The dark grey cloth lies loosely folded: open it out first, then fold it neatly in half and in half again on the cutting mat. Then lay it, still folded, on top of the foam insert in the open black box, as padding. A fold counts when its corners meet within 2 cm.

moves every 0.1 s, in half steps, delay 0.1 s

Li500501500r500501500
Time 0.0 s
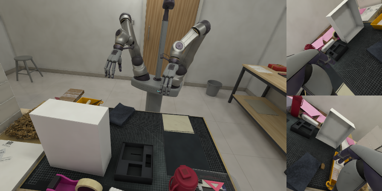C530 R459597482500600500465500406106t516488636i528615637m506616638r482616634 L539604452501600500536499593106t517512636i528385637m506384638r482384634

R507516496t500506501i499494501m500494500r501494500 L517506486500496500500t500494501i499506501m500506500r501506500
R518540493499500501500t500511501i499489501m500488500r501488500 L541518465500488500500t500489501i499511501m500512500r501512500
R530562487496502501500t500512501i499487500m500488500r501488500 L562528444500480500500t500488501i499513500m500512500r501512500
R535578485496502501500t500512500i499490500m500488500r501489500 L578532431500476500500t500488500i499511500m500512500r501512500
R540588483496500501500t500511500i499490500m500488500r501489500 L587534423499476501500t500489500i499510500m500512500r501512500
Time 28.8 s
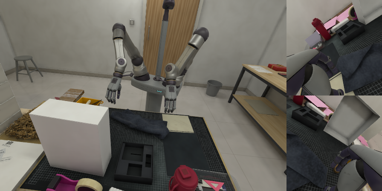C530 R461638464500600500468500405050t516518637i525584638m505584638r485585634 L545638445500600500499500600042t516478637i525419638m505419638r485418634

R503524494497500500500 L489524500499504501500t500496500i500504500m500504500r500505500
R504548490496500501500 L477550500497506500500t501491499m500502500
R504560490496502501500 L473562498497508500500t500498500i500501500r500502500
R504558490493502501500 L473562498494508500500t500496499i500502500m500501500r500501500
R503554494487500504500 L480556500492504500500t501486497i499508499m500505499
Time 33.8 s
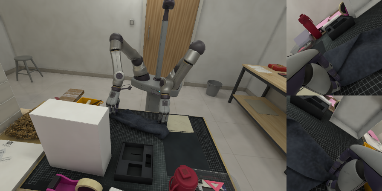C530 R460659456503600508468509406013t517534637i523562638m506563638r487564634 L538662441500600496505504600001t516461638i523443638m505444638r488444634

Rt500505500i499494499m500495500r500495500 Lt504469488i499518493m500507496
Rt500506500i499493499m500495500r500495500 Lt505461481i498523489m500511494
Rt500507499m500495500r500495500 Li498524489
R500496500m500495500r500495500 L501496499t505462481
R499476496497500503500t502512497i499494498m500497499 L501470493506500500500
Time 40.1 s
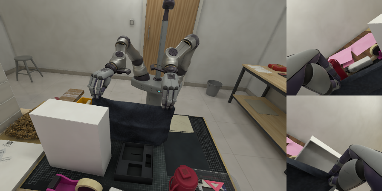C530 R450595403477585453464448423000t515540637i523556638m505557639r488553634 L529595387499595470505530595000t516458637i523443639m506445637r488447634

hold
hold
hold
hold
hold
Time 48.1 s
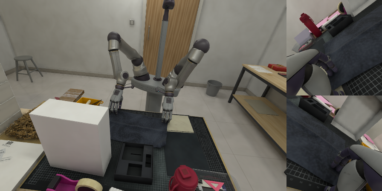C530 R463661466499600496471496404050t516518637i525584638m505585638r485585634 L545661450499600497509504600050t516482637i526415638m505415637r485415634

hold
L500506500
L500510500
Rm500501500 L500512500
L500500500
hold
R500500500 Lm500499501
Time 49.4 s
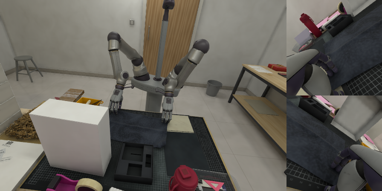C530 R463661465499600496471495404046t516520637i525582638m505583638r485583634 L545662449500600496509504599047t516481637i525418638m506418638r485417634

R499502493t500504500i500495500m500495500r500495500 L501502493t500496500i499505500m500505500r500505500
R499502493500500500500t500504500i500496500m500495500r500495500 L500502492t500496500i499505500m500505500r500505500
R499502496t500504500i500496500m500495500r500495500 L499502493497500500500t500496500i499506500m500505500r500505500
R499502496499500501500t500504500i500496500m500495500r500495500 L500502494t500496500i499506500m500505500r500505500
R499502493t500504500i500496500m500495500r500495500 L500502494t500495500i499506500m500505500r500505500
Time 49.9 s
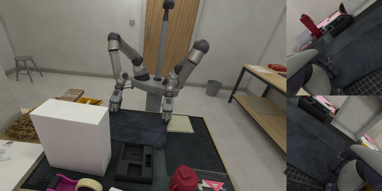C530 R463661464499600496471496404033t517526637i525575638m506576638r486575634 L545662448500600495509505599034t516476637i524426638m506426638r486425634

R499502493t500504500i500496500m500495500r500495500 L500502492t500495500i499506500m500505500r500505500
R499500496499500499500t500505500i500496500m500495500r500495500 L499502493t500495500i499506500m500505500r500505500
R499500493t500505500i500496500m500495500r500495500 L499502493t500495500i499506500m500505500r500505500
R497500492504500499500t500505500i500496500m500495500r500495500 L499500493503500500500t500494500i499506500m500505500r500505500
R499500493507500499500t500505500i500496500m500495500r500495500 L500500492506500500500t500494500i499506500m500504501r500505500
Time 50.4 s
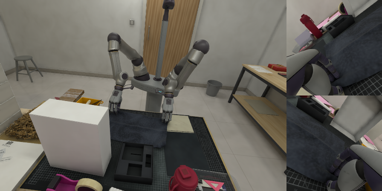C530 R462661462499600496471495404019t517533637i524568638m505568638r487567634 L545662446500600495509505599019t516470637i524435638m505434638r487433634

R499500493507500499500t500505500i500496500m500495500r500495500 L500500492507500499500t500494500i499506500m500504501r500505500
R497500494506500497500t500505500i500496500m500495500r500495500 L500500494507500499500t500494499i499507499m500505500r500505500
R499500496t500505500i500496500m500495500r500495500 L499500496t500493500i499507499m500505500r500505500
Rt500505500i500496500m500495500r500495500 Lt500495499i499508498m500506499r500505500
Rt500506500i500495500m500494500r500495500 Lt500498499i500503499m500505500r500505500
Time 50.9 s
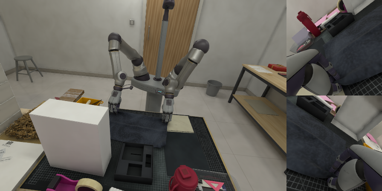C530 R462661460500600500471500404006t517539637i523562638m505561638r487559634 L545661444500600500509500600007t516465638i523441639m506441638r487441634

Rt500506500i500495500m500494500r500495500 Lm500505500r500505500
Ri499494499m500493499r500496500 Lt501497499m500505500r500505500
R500490503t500503499i499492499m500498499 L500488503t502483496i499511497m500503498
R500462508503500500500m500499498 L501460507501500501500t504470490i498518493m500506495
R500432511503500500500t500512497i500495498m500495498 L504430510503500500500t505461483i498524489m500509493
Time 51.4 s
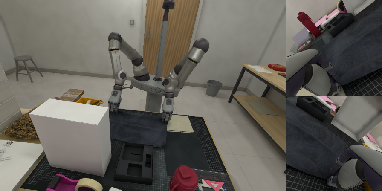C530 R462659461500600501471501404004t517538639i523559639m506558639r488553634 L545659445500600500509500600003t516463637i523444638m506444638r488447634

R501410513504500499500t502527491i499488495m500490496 L506410514504500499500m500511494
R501408513t504539483i499481491m500487494 L504406516i498524489m500512494
R503414514503500500500t505544479i498477488m500486492 L503412514503500500500t505463483
R501422513503500500500 L503422511504500499500i498524488
R501434510503500500500 L504434510m500513493
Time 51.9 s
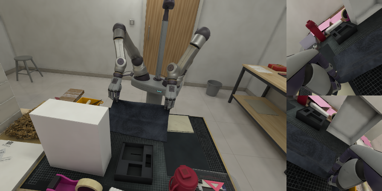C530 R462635465501600503471503404000t517541638i523559639m505557639r488553634 L546636448500600503509497600001t516461637i523444638m506443638r488448634

R501468504503500500500i498476489 L503466506503500500500
R499516496 L500514494i498525488
R496550484503500500500 L497550483
R494558477503500500500 L494558477
R494548475503500500500 L494548475503500500500
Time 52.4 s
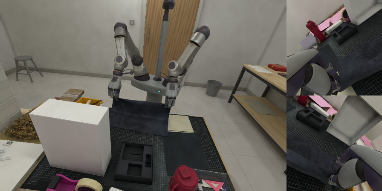C530 R462636463502600506471506404000t517541638i523560639m505557639r488553634 L546636447501600505509495599001t516461637i523444639m506443638r488448634

R493534476504500499500 L496534473506500500500
R496522479 L497520477
L497508489t505463482
R499500496
R499498499
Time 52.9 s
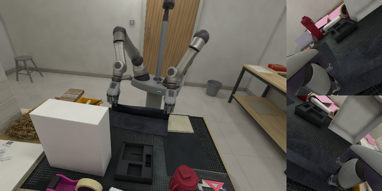C530 R461643459502600508471508405000t517541638i523560639m505557639r488553634 L545643442501600507509493599001t516461637i523444638m505443638r488448634

R500500500
hold
hold
R493512476504502499500 L496512476504500499500
R489524452506502497500 L492524452507500499500
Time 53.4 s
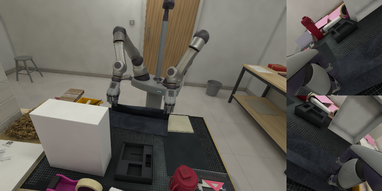C530 R461643458502600508471508405000t517541638i523560639m505557639r488553634 L544643442501600508509492599001t516461637i523444639m506443638r488448634

R489532443507500499500 L490532445508500500500
R487532448507500499500 L490530448508500500500
R490536450 L490534448506500500500
R490534456503500500500 L492532455
R492532466 L494532466500500500500
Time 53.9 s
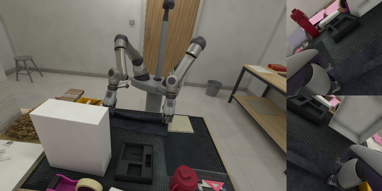C530 R458652444505599514471515405000t517541638i523559639m506557639r488553634 L542652428501599515509485598001t516461637i523444638m506444638r488448634

R494526480 L497526480
R496516490 L497516492
L500504497500500500500
hold
hold
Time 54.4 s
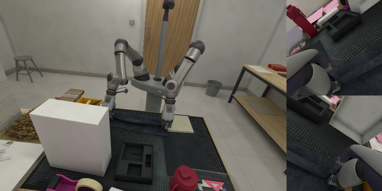C530 R457657440504599514471515406000t517541638i523559639m505557639r488553634 L541657424501599515509485598001t516461637i523444638m506444638r488448634

R499498496t505541480i498477489m500487493 L499498496497500500500t505463483i498524488r500499500
R499496493497500500500t503527488i499488494m500497496r499508501 L499498493t503476490i499512495m500503497r499491501
R499496490t501499497i501510499m500514499r498522502 L499498490497500500500t501501498i501490500m500485500r498478502
R497496492496500501500t500478499i502521500m500526500r497533501 L499496490t501520500i503473500m500470501r497468501
R499496490t500473499i502525499m500522499r498524499 L499496490496500501500t500525501i502474500m500475500r498479499
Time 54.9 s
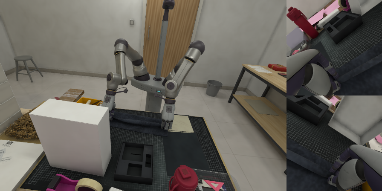C530 R457656438504599513471513405007t517542636i524565638m506565638r487568636 L541656422502599513509487599007t516460635i523438639m505435638r487433635

R497496492497500500500m500516499r499510498 L497496492t500522501i502481498m500485499r499491498
R499498490496500501500t499491500i501507499r500503498 L497496492497500500500t500508500i501493499r500496499
R497494492496500501500i500501500m500503500 L497492492494500500500t500501500
R500478494494500503500 L499480496492500500500
R500462497490500504500t500501500 L499464499490500501500
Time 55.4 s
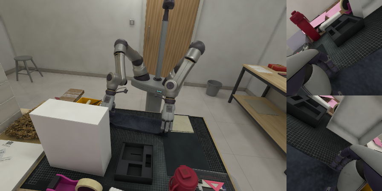C530 R456654436503600509471510405053t516516637i526586638m505586637r485586634 L540654420501600509509491599053t516484637i526414638m506414638r485415634

R500454500487500504500 L499454499489500503500
R500458500490498504500 L501458501487502499500
R501472501501490513500 L513470504493512482500
R506488503514482523500 L525482506502522465500
R507496504520478526500 L530490507510526456500
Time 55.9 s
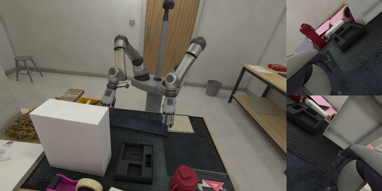C530 R456645436494600505475503403053t516517637i526586638m505586638r485586633 L542644419510600500515498599053t516483637i526414638m506414638r485414634

R506496506524476524500 L531492509513528456500
R504496504525474520500 L533492507517528458500
R507494504527472516500 L534490506523528460500
R504496507527472510500 L534490509528528466500
R504494507527468504500 L538490507533528470500
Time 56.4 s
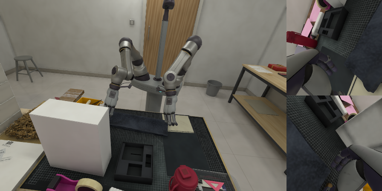C530 R457643438472593522497522403053t516517637i526586638m505586638r485586633 L553641422547588508536473589053t516483637i526414638m506414638r485414634

R501496507525466497500 L540490506537530478500
R501496507520466492500 L541488507540532486500
R501494507514464486500 L541488507540534494500
R500494508511464483500 L541488507538534504500
R499494507507464482500 L544488507537534514500
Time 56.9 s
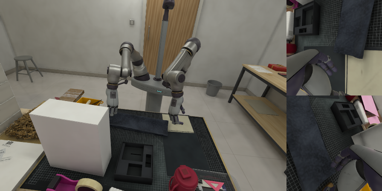C530 R457641440470591529530538413053t516517637i526586638m505586638r485586633 L565637425562576520554440560053t516483637i526414638m505414638r485414634

R497496508504464482500 L544486507532534521500
R497496508500464480500 L541486507527534527500
R497494508499464479500 L540486506521534533500
R497494508496466479500 L540488506515534535500
R494496508492468480500 L541488507510534538500
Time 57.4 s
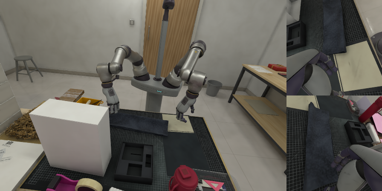C530 R457640442478595521564531430053t516517637i526586638m506586638r485586633 L575634427549584521582447522053t516483637i526414638m505414638r485414634

R494496508489466480500 L540486509504532541500
R496498510489466480500 L540488509500530542500
R497498508486468480500 L540490509496530541500
R497496508483470480500 L540490509490528541500
R496496510483470480500 L537490509486526542500
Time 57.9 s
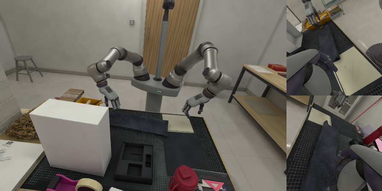C530 R457639443492600504587509452053t516517637i526586638m506586638r485586633 L584631429518598510598483494053t516483637i526414638m505414638r485414634

R496498507482472482500 L535492507486522540500
R496500504489484489500 L521496504490514524500
L507500501
hold
R501502501500500500500
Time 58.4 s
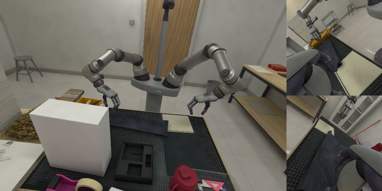C530 R457639444503600493594495467053t516517637i526586638m506586638r485586633 L589630430495600500598505481053t516483637i526414638m506414638r485414634

L500500500500500500500
R500500500
R501504499
R509530494500494503500
R516558490500490506500
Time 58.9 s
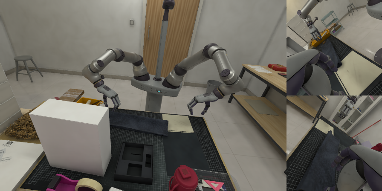C530 R457640444503600493594495467053t516517637i526586638m506586638r485586633 L589630430495600500598505481053t516483637i526414638m505414638r485414634

R516570490500492506500
R511564494500494503500
R506552497
R501536499499500501500
R499518499
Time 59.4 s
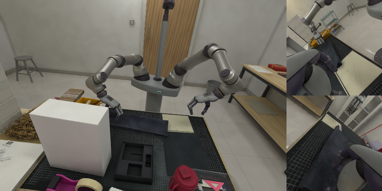C530 R460656442500600493596498473053t516517637i526586638m506586638r485586633 L589630430495600500598505481053t516483637i526414638m506414638r485414634

R500506500
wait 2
R500500500
R500504500
R500508500
R500512500
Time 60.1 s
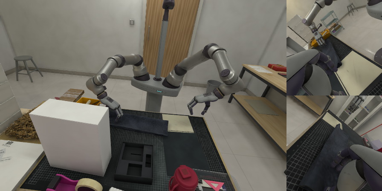C530 R460658442499600493596499473053t516517637i526586638m506586638r485586633 L589630430495600500598505481053t516483637i526414638m505414638r485414634

R500512500
R500512500
R500512500
R500514500
R500516500
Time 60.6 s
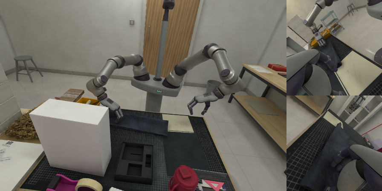C530 R460660442499600493596499473052t516517637i526586638m506586637r485586633 L589630430495600500598505481053t516483637i526414638m506414638r485414634

R500500500
hold
hold
hold
hold
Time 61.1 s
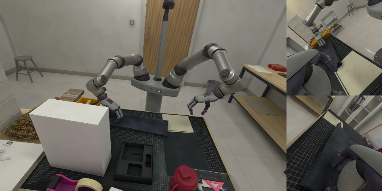C530 R460660442499600493596499473052t516517637i526586638m505586637r485586633 L589630430495600500598505481053t516483637i526414638m505414638r485414634

hold
Rt500505500i500495500m500496500r500495500
R503504500
Rm500496500
R504504499t500505500i500495500m500496500r500496500
R504504499m500496500r500496500
R504504499t500505500i500495500m500495500r500496500
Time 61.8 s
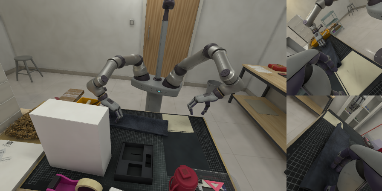C530 R461660442499600493596499473045t516520637i525581638m506581638r486580633 L589630430495600500598505481053t516483637i526414638m505414638r485414634

R503504500t500505500i500495500m500495500r500496500
R503504500t501505500i500495500m500495500r500496500
R503504500t501506500i499495500m500495500r500496500
R504506499t501506500i499494500m500495500r500496500
R504504499t501506500i499494500m500495500r500496500
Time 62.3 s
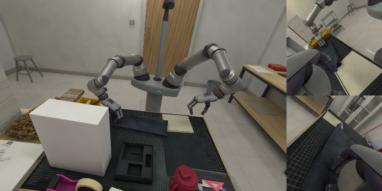C530 R462660442499600493596499473035t516524637i525575638m506575638r486574633 L589630430495600500598505481053t516483637i526414638m505414638r485414634

R504504501t500507500i499494500m500495500r500496500
R503506500t500507500i499493500m500495500r500496500
R503506500t500507500i499493500m500494500r500496500
R503506500t500508499i499492499m500494500r500496500
R503506500t501509499i499491499m500494500r500496500
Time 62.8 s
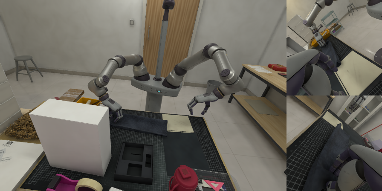C530 R463660442499600493596499473019t516531638i524567639m506567638r487567633 L589630430495600500598505481053t516483637i526414638m506414638r485414634

Rt501508499i499491499m500494499r500496500
Rt501507499i499492499m500494499r500496500
Rt501502499i500497499m500494499r500496500
Rm500494500r500496500
Rm500494499r500496500
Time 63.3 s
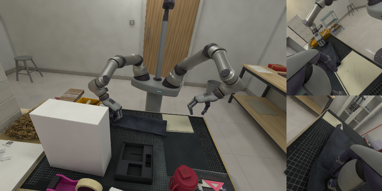C530 R463660441500600493596498473011t516534637i523563639m506562639r487561633 L589630430495600500598505481053t516483637i526414638m505414638r485414634

R501502501m500496499r500496500
R510484499503500500500t502515496i499490497m500495497r500495500
R521462496504498501500t503529490i499483493m500492495
R527452493t504537484i498478490m500489494r500497500
R523456494501500501500m500489494
